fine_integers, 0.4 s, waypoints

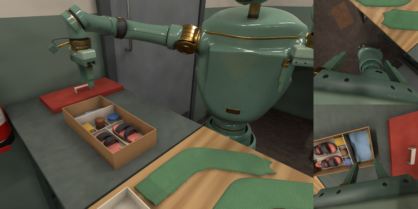R 468 -527 145, 0 0 -100, -41 -91 0, 45. L 370 162 183, 0 0 -100, 0 -100 0, 110. Base. Camera 1007 -47 414, -82 -32 -47, -36 93 0
46811,-52711,14543,-30662,6654,41,4470,37002,16153,18276,-31410,-32,25,11000,0,0,0

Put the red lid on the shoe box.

36279,-64537,13021,-30680,6661,58,4470,36997,16142,18282,-31411,-30,13,11000,2,-5,0
